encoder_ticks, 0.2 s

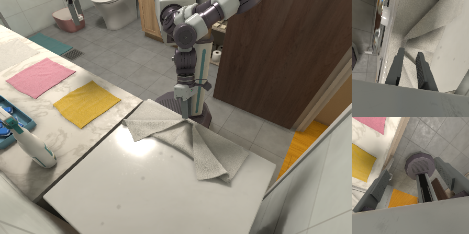R joints 149 -14 -147 72 -22 74 -165, 517 46 1078, 0 0 -100, 0 -100 0, 104. L joints 42 144 -64 137 -60 -7 58, 102 613 907, 2 45 -89, 63 69 36, 26. Torso joints 574. Camera 245 1117 1540, -12 -62 -77, -98 18 0
3747,1885,379,2865,1801,2890,166,104,2530,3683,1322,3604,1366,1968,2710,26,574

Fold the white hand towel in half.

3746,1884,378,2864,1801,2891,166,104,2426,3592,1466,3501,1286,2076,2755,30,574
